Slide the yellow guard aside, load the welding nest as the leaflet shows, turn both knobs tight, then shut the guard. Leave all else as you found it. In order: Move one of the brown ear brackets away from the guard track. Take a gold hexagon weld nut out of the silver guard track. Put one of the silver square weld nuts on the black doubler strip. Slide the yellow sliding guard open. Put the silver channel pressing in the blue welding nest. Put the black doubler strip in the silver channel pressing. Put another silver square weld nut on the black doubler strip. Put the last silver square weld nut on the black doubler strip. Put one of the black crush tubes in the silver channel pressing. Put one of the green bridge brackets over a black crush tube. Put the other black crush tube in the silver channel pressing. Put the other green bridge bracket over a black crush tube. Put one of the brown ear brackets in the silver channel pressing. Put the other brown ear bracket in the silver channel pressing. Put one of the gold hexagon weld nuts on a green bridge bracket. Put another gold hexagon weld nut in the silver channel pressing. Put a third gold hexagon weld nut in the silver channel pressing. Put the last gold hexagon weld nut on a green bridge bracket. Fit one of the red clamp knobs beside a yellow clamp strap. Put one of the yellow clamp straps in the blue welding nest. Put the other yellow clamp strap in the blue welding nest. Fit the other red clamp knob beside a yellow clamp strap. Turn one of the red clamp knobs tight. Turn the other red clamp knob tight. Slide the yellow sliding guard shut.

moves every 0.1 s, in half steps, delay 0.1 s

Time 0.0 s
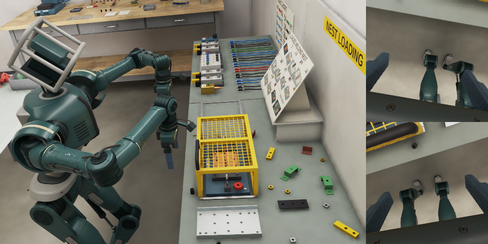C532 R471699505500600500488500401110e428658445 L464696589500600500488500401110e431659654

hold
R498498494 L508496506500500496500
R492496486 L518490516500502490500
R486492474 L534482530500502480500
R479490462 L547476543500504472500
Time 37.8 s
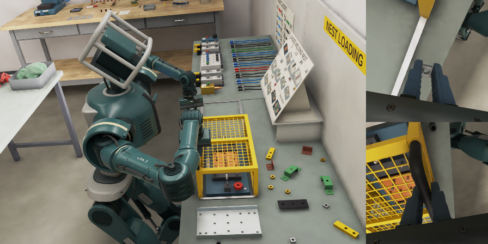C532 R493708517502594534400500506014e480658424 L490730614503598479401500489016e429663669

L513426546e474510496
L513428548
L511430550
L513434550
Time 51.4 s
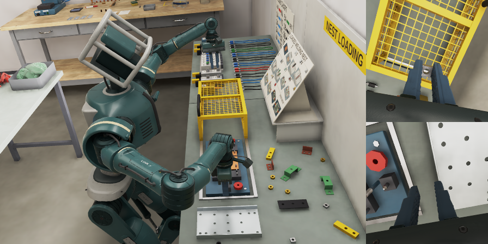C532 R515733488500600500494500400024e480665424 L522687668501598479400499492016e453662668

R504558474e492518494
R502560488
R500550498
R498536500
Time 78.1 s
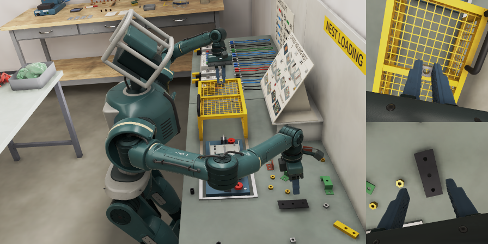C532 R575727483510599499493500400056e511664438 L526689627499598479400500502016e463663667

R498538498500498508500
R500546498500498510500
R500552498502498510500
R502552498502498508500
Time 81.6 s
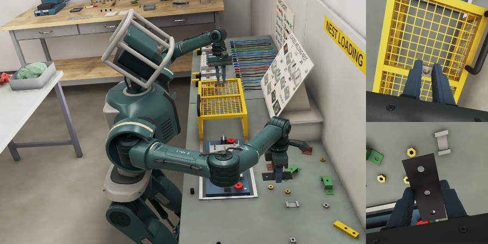C532 R563725495501600500495500400039e512663440 L526689627499598479400500502016e463663667

R445484559
R445490561e510488520
R445496563
R447500563
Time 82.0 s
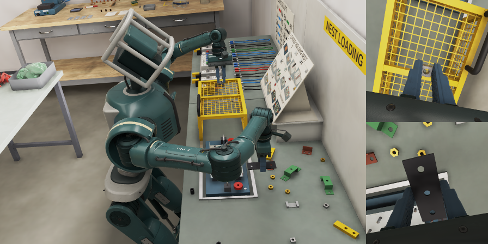C532 R550721509501600500495500400039e513661443 L526689627499598479400500502016e463663667

R447504565
R449504567
R451504567
R453504565
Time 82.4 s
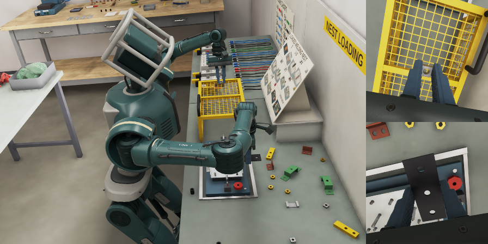C532 R539722522501600500495500400039e516660450 L526689627499598479400500502016e463663667

R453504565
R453504567
R453508565e511498554
R453514559
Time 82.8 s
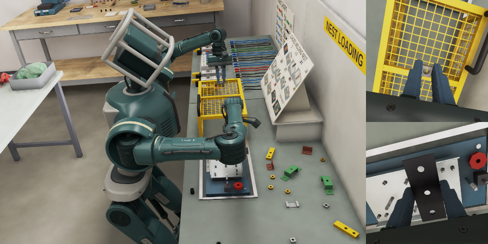C532 R530722534501600500495500400039e519661460 L526689627499598479400500502016e463663667

R463534547
R473554533
R488556520
R496544508
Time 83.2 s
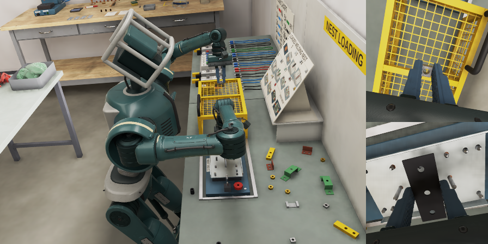C532 R522731545500600500495500400039e520664470 L526689627499598479400500502016e463663667

R500524502
hold
hold
hold
R498498504
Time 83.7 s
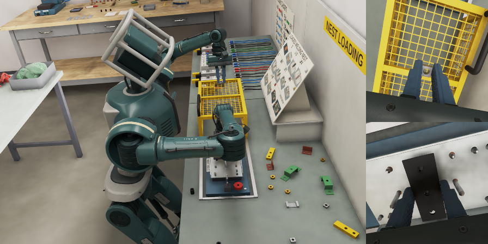C532 R522735546500600500495500400039e521667472 L526689627499598479400500502016e463663667

R494500506500502500500
R496502506
R498506502
R500508500
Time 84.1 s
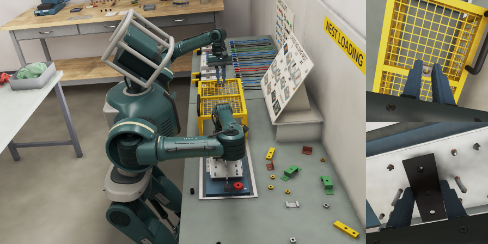C532 R521736547500600500494500400039e521667472 L526689627499598479400500502016e463663667

R500508500
R500508500
R498510500
R498512500
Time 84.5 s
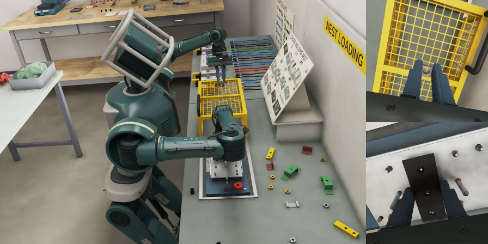C532 R521737546500600500494500400039e521668473 L526689627499598479400500502016e463663667

R500510500
R500506500
hold
hold
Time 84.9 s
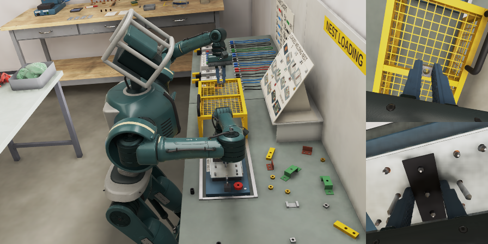C532 R521739546500600500494500400039e521669473 L526689627499598479400500502016e463663667

hold
R500502502
R500504502
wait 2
R500504502500500500514
R500504502500500500507
hold
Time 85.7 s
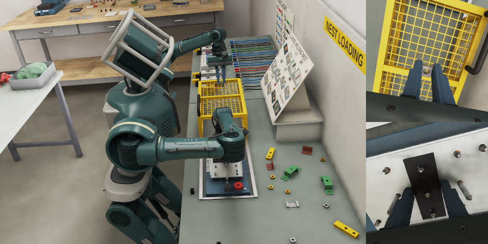C532 R521740547500600500495500400046e521669473 L526689627499598479400500502016e463663667

hold
hold
hold
R500490498 L498500488
R500474498 L496502476500502500500
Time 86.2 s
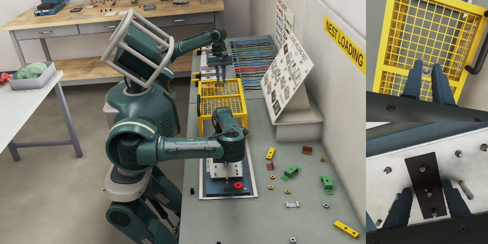C532 R521739547500600500495500400046e521670473 L526689627499598479400500502016e463663667

R502452496 L493504462
R504442494500500500503 L491506452500504500500
R512444490500504498503 L491508444500504500500
R522456484498508496494 L493508442500504502500
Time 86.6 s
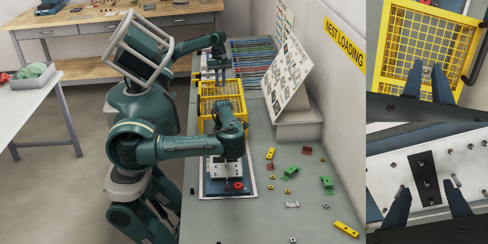C532 R521730546501600500494500400049e521665472 L525690619499598479400500504016e465663667

R535470473496514492500 L493508444500504502500
R547480463496520488496 L495508446500504500500
R553486457496522486500 L495510446
R557490455496522486500 L495512446500502500500
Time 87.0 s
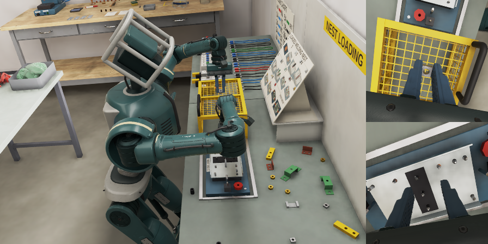C532 R529724540507600498483499401041e520660468 L524692607498598480400499507016e472664666

R559492455496522486500 L493516446
R557494455494522488496 L493518446
R557494455494522488500 L495518446
R557494457496522486500 L497518448
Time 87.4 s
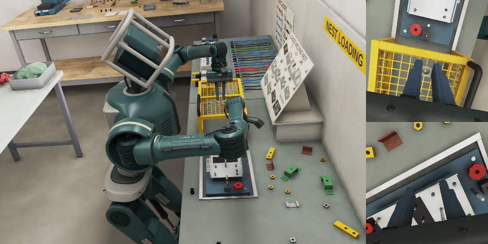C532 R541722531515599493467498405037e519657462 L522695596498598480400499508016e479664664

R557492457496522486500 L497520448
R555492457494522486497 L497518448
R555496455494522486500 L495518448
R555500455494520488500 L495520448e544500479
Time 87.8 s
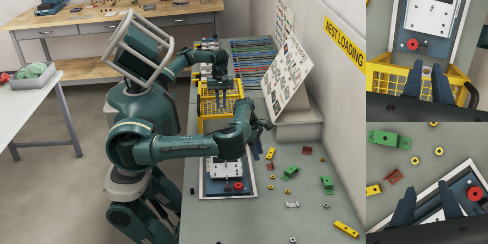C532 R552721523523597487454499411034e518656459 L522699586498598480400499508016e489666660

R557506453494518490500 L497520448
R555512455492516490500 L497518450
R555516455492514490500 L497520450
R553518457492514492503 L497520448
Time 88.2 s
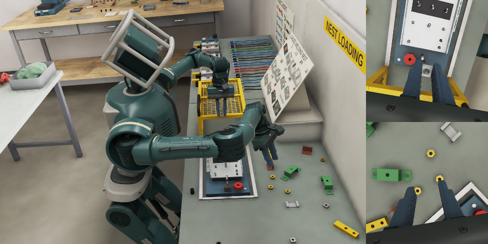C532 R565722512528593478442499419034e518656457 L521703574498598480400499508016e498667655

R553518457492516492500 L497522450
R551518459492516492495 L497526452
R549516457492514492500 L497530454
R549516455492514492495 L497532456
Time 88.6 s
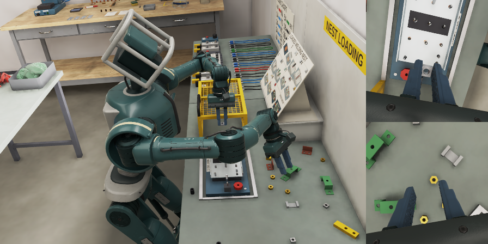C532 R576726503531590470433498426032e518659458 L521708564498598480400499508016e507669648

R551518455492514492500 L497534458
R551518457492514490500 L497536458
R551516455492514490500 L497536458
R551518455492516492500 L497536456
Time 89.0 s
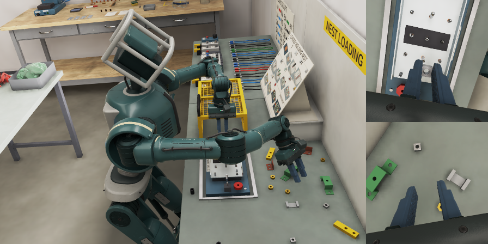C532 R586730494533586462425499433031e519662461 L520716555497598480400499508016e514673641

R551520457492516492500 L499538462
R549522459492514492500 L501542468
R545530463494508494500 L500548478
R539538471498504496500 L498550486
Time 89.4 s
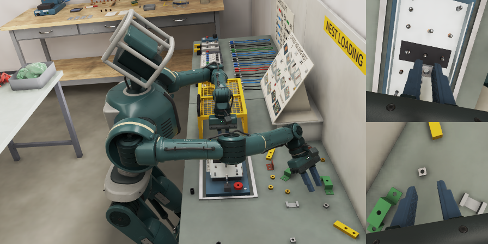C532 R597734485532583454419500442031e520667467 L520724547497598480400499508016e519678633

R528538479 L500542494e498514498
R520528486 L500530498
R510514492 L500516500
R504506498
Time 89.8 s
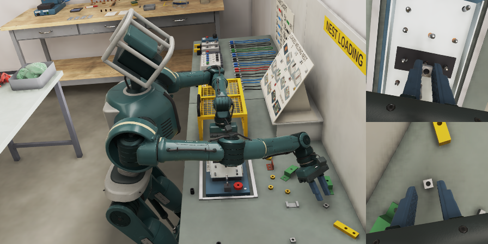C532 R602741481533582453418500443031e520674473 L520732546497598480400499508016e519681632

hold
hold
R502504498 L500500498
R504508494 L500502496
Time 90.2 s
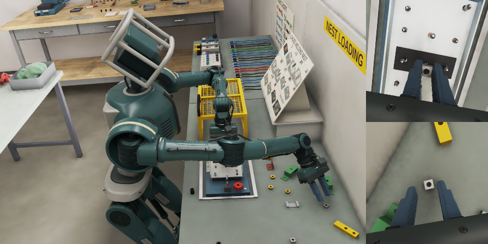C532 R602741481533582453418500443031e520675474 L520732546498598480400499508016e519682632

R504514492 L500506496
R504514494 L500508498
R504512494 L500510500
R504512494498500500500 L500512500
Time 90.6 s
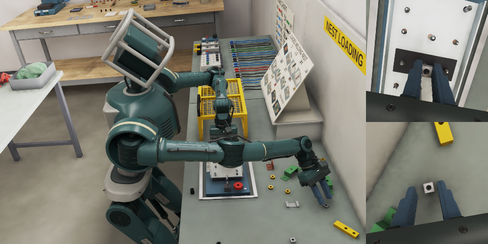C532 R603743479533582453418500443031e520676475 L520733545498598480400499508016e520683631

R504512492 L500514498
R504512492 L500514498
R506512492 L498514500
R504512494 L498512500
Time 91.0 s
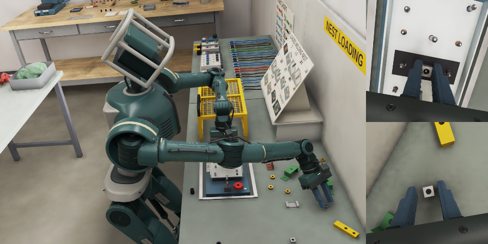C532 R604746478533582453418500443031e520679477 L520736545498598480400499508016e519684631

R502508496 L498508500
hold
hold
hold
R500500500500498500469 L498500500500500502514
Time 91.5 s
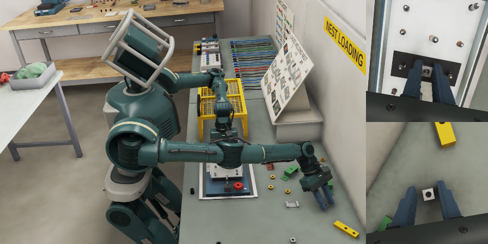C532 R605748477533582453418500443031e519680479 L520737545498598480400499508016e519685631

L498500500500500502509
R500498500
R500498500
hold
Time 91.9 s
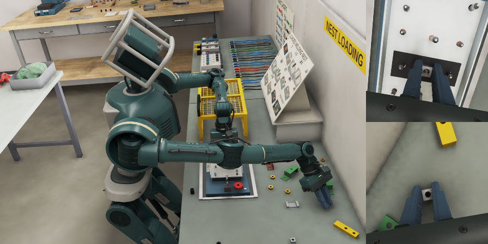C532 R605748477533582453419500442015e519680478 L520737545497598480400499507016e519685631

hold
hold
hold
hold
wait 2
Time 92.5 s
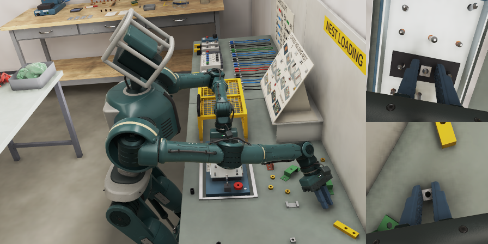C532 R605747477533582453419500442015e519680478 L520737545497598480400499508025e519685631

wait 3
R496484506 L500490502
R492468512 L500478502
R486448518 L498462504
R476442526 L498454504
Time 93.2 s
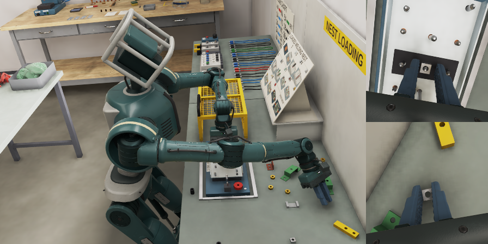C532 R604743479534582453419500442015e520677475 L520734545497598479400499508025e519684631

R465442533500492500500 L502452508
R455452539500484500500 L504454512500500500504
R445464543500478500500 L508458518500496500500
R437472545500476502500 L510462524502494500503
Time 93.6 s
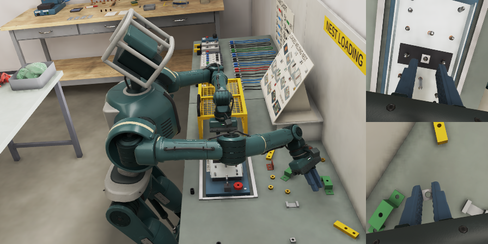C532 R596732486538581456423500436015e520666466 L520725547497598479400499507029e519679633

R435474545500474502500 L513466530502492500500
R439474547500474502500 L515468534502492500505
R439476547500474502500 L517470536500490500500
R439476547500474502500 L517470538502490500504
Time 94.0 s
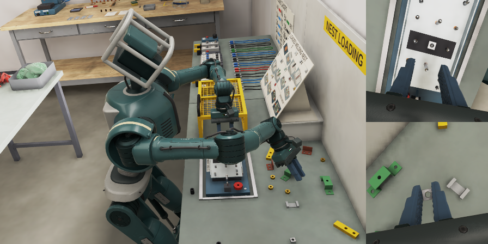C532 R584727494544581462435500424015e518658457 L522718553498598480400499502037e517675638

R439476547502474500500 L517472538502490498500
R439478549502474500500 L517472538502492498504
R439484551500476502500 L517472538502492500500
R441488553500478502500 L517470538502490500504
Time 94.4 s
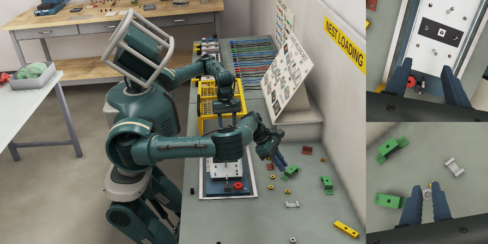C532 R570721505551582473452501412015e516653453 L526711562501598481400500495045e512672644

R441496557500480500500 L517472540500490500500
R443500561500480500500e505488528 L519474542502490500504
R443502561500480500500 L519476542502490500500
R443502559500480500500 L519480542500490500504
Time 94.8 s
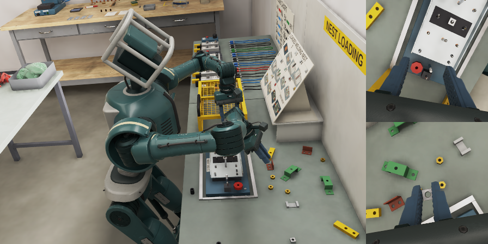C532 R558720517554582481466500406015e517651457 L530706570502598482401500488053e506669649

R441504559500480500500 L521484542500488500500
R441504563500480500500 L523488542500486500504
R443504563500480500500 L527490545500484500500
R445502561500480500500 L527492547502486500504
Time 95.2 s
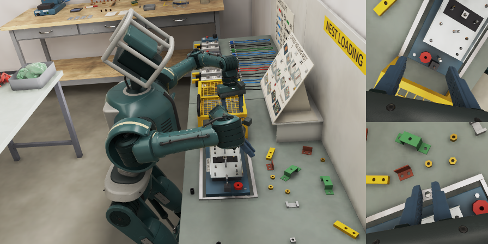C532 R545721529557581489480500402015e518650464 L535702579503598482402499478061e501667653

R445502559500482502500 L527492547502486500500
R447508557500482502500 L525492544500486500504
R459526549500488500500 L527490543500486500500
R473546537500494500500 L525490540500486500500
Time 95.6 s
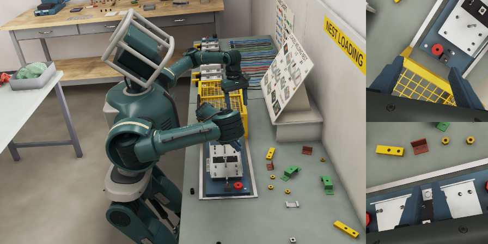C532 R535722540557582495491500400015e519650474 L539701588505598483405499470069e496667657

R488550520500498500500 L521492532500488500500
R496542508 L513494526500492500500
R500524500 L508498514
L502500504502498498504
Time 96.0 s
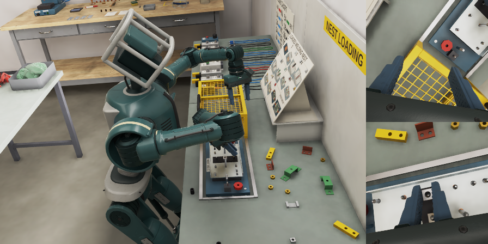C532 R532732545558582497494500400015e520656481 L544699595506598483408499462069e493666658

hold
R500500500 L500500500500500500497
L500500500
hold
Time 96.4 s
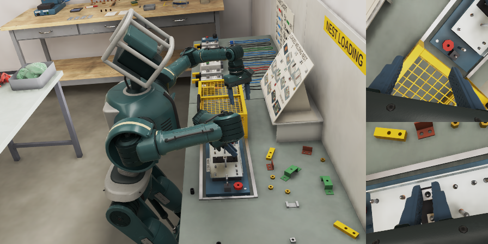C532 R532732545558582497494500400015e520657481 L544699595507598483408500461070e493666658

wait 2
R498502502
R498504504
R500508502
R500510500
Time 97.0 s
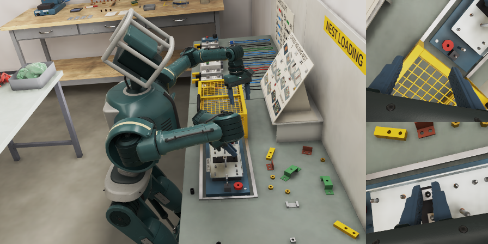C532 R531732546558582497494500400015e520657482 L544699595507598483408500461070e493666658

R500510500
R500510500
R500510500
R500512500
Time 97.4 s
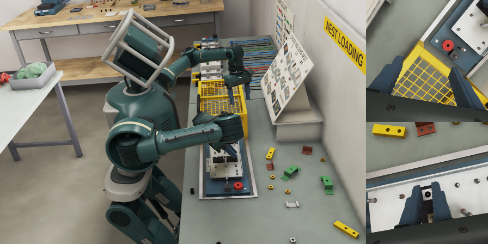C532 R531735546558582497494500400015e520658482 L544699595507598483408500461070e493666658

R500512500
R500512500
R500508500
hold
